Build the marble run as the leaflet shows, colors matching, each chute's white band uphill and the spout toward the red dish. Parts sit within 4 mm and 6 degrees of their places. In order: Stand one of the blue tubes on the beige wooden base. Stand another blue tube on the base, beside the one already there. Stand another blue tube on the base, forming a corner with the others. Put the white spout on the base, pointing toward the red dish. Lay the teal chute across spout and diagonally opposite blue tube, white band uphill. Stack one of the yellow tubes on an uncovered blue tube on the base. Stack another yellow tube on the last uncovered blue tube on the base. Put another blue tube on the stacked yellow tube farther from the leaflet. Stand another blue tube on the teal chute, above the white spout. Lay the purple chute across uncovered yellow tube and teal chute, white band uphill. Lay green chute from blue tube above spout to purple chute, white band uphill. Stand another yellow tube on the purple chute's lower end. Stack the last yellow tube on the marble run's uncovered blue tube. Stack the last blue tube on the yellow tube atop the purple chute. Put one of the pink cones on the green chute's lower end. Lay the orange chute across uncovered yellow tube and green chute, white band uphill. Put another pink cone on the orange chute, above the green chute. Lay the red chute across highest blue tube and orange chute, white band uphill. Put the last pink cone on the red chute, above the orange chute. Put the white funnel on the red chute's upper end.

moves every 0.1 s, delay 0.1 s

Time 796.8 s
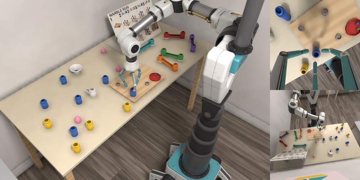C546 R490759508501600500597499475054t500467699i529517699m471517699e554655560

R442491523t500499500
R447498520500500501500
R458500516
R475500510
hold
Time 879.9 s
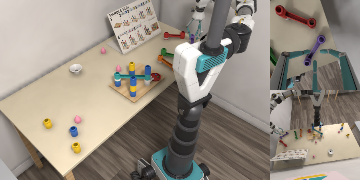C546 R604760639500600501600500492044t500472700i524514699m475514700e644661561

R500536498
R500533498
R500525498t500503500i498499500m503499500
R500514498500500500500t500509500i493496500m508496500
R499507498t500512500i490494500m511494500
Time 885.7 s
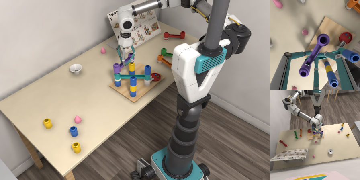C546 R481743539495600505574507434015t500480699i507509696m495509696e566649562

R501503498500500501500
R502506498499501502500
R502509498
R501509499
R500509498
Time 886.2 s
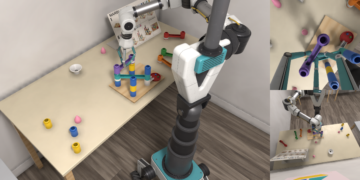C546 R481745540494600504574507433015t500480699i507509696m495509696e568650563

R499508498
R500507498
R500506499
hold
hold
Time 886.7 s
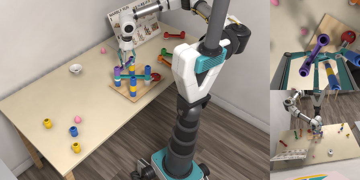C546 R481749539493600503574507433015t500480699i507509696m495509696e568652563

hold
Rt500509498i496494498m504493498
R500499499t500501500i500500501m500500501
Rt500499500i501500500m499501500
R500498499t500499500i502501500m499501500
R499496499t500498499m498500499
R499492498t500498500i503501500m497501500
R499478498t500492500i511504501m487504501
R501463499501498500500t500494500i513503502m486504502
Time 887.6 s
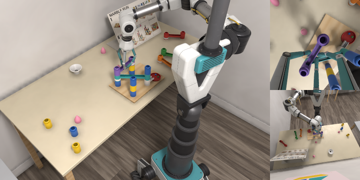C546 R481749539493600504574507433021t500477699i509511697m493511696e568652563

R510453507501490500500t500497500i511502502m488502502
R521453515501480499500t500501500i506501501m494500501
R535467527501473498500i503500501m497500501e541482512
R545484535501469497500m498500501
R551501540501468497500
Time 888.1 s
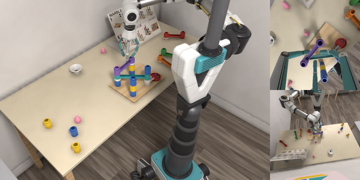C546 R485733543493600504582508444042t500471699i523514699m477514699e576644565

R553510541501467497500
R553515541501467497500
R552516541501467497500
R552517540501467498500
R552517540501467498500
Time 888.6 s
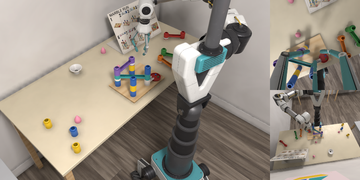C546 R509736562495600502600505492043t500471699i524514699m476514700e599646569

R553517541501467498500e548510498
R553517541501467497500e544509496
R552516541500467498500e544509494
R552516541500467498500e540509493
R553517540500467498500e538509492
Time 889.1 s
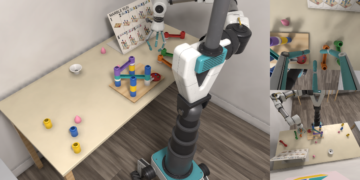C546 R529742577497600501594502534043t500471699i524514699m476514700e619650569

R553517541501467498500
R552517541500467498500
R550518539500468498500
R543520533500473499500
R533522525500480499500
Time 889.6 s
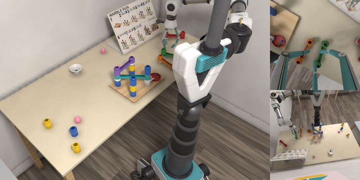C546 R553751597499600500565501576043t500471699i524514699m476514700e633654565

R520520514501488499500
R509516506
R502510501501498500500
hold
hold
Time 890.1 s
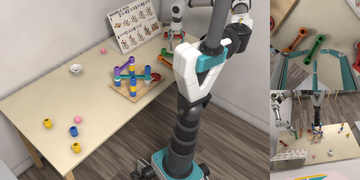C546 R562759604500600500550500587043t500471699i524514699m476514700e636658564

hold
hold
R499507498
R499517497
R499529497
R499536498e491514502
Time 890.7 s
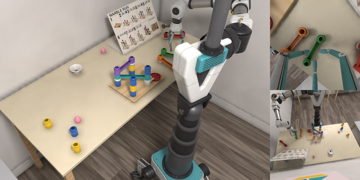C546 R562762604500600500550500587043t500471699i524514699m476514700e636659564

R500533499
R500525499t500502500i498499500m503498500
R500514498t500508500i493496500m508496500
R500507498t500511500i490494500m511494500
Rt500511500i490494500m509494500
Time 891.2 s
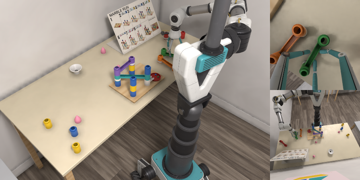C546 R562774603500600500550500587037t500475699i522512699m479512700e633664565

Rt500499500i501500500m505496500
Rt500504499i496496498m504496498
R500500499t500511496i489492495m512491494
Rt500518494i481488492m517488492
Rt500519494i483488493m517487493
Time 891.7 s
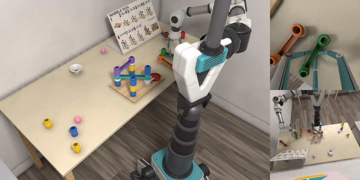C546 R562775603500600500550500587025t500478700i516510699m486510700e633664565

R500493499t500519494i489487495m512487494
R500482499t500517494i493487496m508486495
R496467496500501500500i494486496m507485495
R490453489500502500500
R481447480499503500500i495486496m506485495
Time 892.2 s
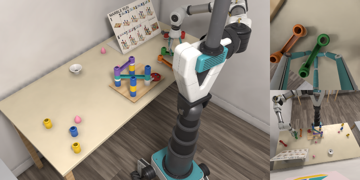C546 R562772603500600500550500587016t500479699i508509697m493509697e634662565

R473449471499504501500
R466457463498504501500t500519494i496486496m505485496e490483504
R461463458498504501500
R458468456499504500500i497486497m503485497
R457471454499504500500
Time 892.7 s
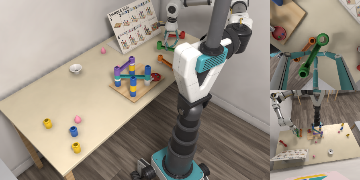C546 R550752592498600499554502584016t500478699i508507697m493507697e632654566

R457472454499504500500
R457473453498504501500t500520494i498486497m502485496
R457473454498504501500e470488505
R457473454498504501500
R457472454499504501500
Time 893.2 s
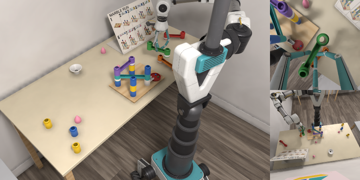C546 R534742575498600498559503581016t500477699i508506697m493507698e621650568

R457474453499504501500
R457474454499504501500
R457474454498505501500
R459479455e460489499
R463487460499503501500
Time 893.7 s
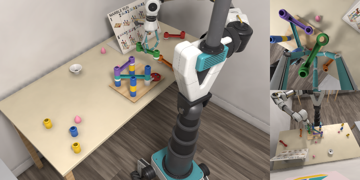C546 R516731556497600496563505577016t500477699i509506697m493507697e604645569

R472498469499502501500
R484509482
R493513492
R499513497t500521493m501485497
R500508498
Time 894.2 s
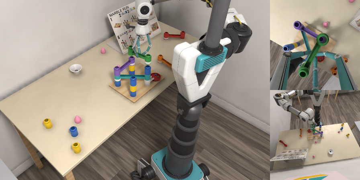C546 R504730543496600495566507575016t500477699i509506697m493506697e592644569

hold
hold
hold
R500503499502501498500
R501506500503502497500
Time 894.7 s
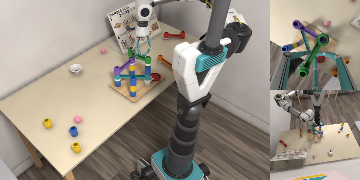C546 R504732543495600495566507575016t500477699i508506697m492506698e592645569

R501509500
R501509500
R501509499
R500508498
R500507498
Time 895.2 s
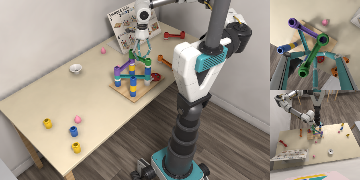C546 R504735544498600497568504574016t500477699i508506697m492506698e590646569

R499506498
hold
R500501499
hold
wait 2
Rt500517495i498493498m503492498
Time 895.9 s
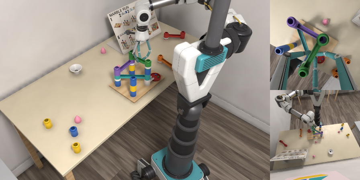C546 R504738543498600497568504574016t500477699i508507697m493507698e590647569

R499498499t500506498i500497499m500496499
Rt500499500i501500500m499500500
R499497499t500498500i501500500m498500500
R500496498t500499500i502501500m498500500
R500492498t500499500i503501500m497501500
R500480498t500495500i508503501m492503501
R498468498t500493500i512505501m485507501
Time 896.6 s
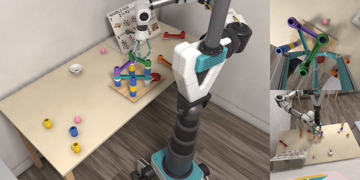C546 R504736543498600497568504574023t500474699i511508697m490508698e590647569

R488460495500503500500t500496500i511505502m488505501
R477461492500506499500t500500501m493503501e480479494
R461473488501508499500t500503500i503502501e461484490
R452487485501509499500t500503500e451491487
R453497485501508499500
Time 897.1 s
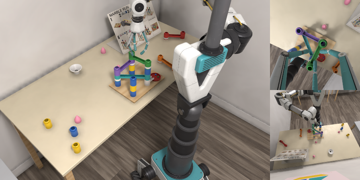C546 R496723541498600498572503569044t500470700i523514699m476514699e584640567

R462501488501506500500i501500500
R477501492500504500500
hold
hold
hold
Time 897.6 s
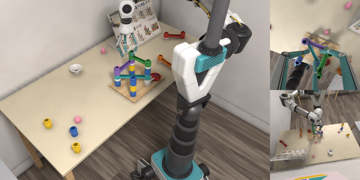C546 R484723538499600498577502564043t500471700i524514699m476514699e570639563

hold
B500503502
B500512508
B500525517
B499538526
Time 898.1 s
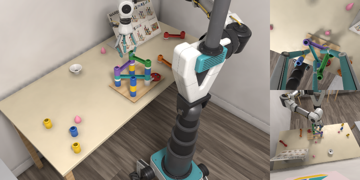C546 R483723537498600498576503564043t500471700i524514699m476514699e567639562

B499549534
B499557539
B498562542
B498563544
B498561544
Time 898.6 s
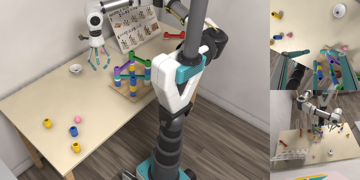C546 R443723505499600498566502575043t500471700i524514699m476514699e527639545

B498557541
B498551537
B499542530
B500531522
R503499502 B500518513
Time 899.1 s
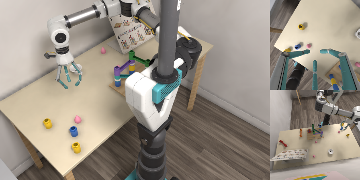C546 R413723472500600498556502583043t500471700i524514699m476514699e491639523

hold
hold
hold
hold
hold
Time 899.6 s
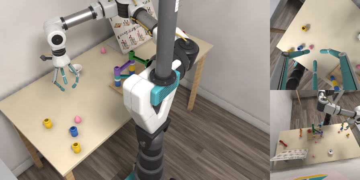C546 R411723470499600497554503584043t500471700i524514699m476514699e487639520

hold
hold
hold
hold
hold
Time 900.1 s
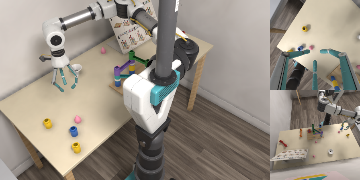C546 R411723469500600498554502584043t500471700i524514699m476514699e485639519

R494505494500501500500t500496500i504503500m496502500
R486512489500503500500t500494500i505503500m494503500
R475523482501506500500
R467530477501507500500i502501500
R462534473501509500500
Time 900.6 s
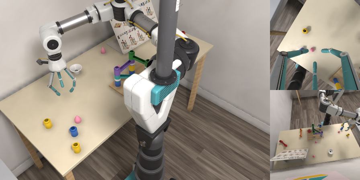C546 R406728466500600498558502582055t500466700i529517699m470517699e481642516

R460536472501509500500
R460536472501509500500
R461536472501509500500
R461537472501509501500
R463537474502509501500
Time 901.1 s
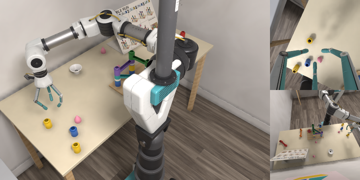C546 R389744455501600499568500573056t500465700i529517699m470517699e466652500

R470536479502507501500
R479532484501505501500
R488525491
R495518496
R499510498
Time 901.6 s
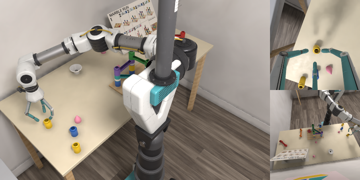C546 R379757448501600500574500568056t500465700i529517699m470517699e457663485

hold
R501501499
hold
hold
R501503503
R501508506500501500500
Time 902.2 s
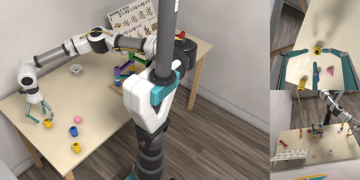C546 R378759448500600500574500568056t500465700i529517699m470517699e457664484

R501516507
R501523504
R501525501
R501525499
R500520499
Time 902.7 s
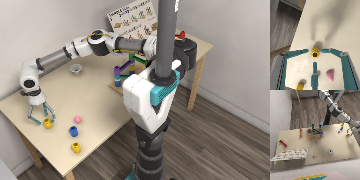C546 R379765450500600500574500567056t500465700i529517699m470517699e458669484

R500515499t500503500i498499500m502499500
R500509498t500508500i493496500m507496500
R501505499t500512500i490494500m510494500
R501502499t500506500i495497500m505497500
Rt500505498i494496498m507496498
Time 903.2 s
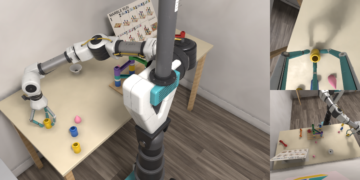C546 R378773450500600500574500567045t500471700i525515699m474515699e457672482

Rt500502500i498499500m502499500
Rt500503499i497498499m503498499
Rt500509498i489494497m511494497
Rt500515495i481489493m519489493
R501493499t500515496i479488493m520489493
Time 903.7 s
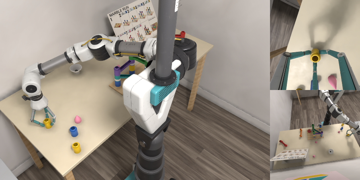C546 R379773450500600500574500567032t500478699i520511699m480511699e457673482

R501481499
R507469505t500514496
R519460515
R533459527i480488492
R544463536
